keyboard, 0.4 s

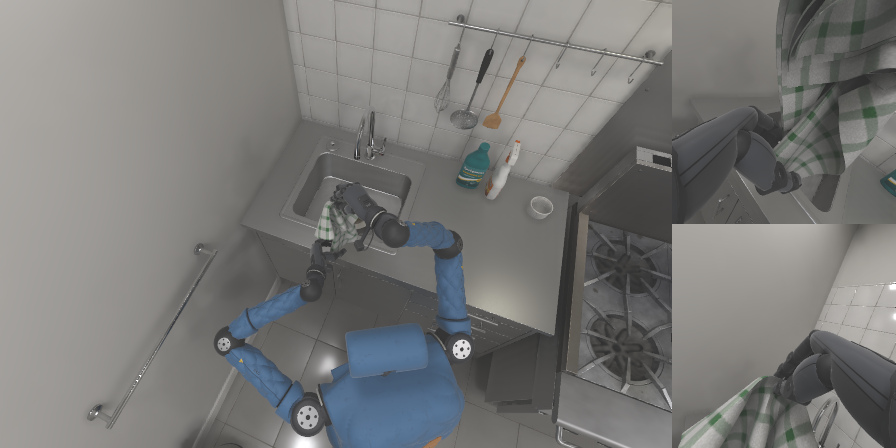R -29 854 541, -55 72 42, -30 -64 70, 0, tips 16 36 124, 24 53 126, 6 53 126, -13 48 121. L -37 1119 524, 70 47 53, 60 0 -80, 40, tips 17 -14 124, 26 -71 125, 6 -71 125, -15 -71 121. Camera 1491, -3 88 48, 100 4 0

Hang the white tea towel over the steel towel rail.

R> x1 L> x17 thumb 0 -7 0 index -1 9 0 middle 0 6 0 ring 1 6 0
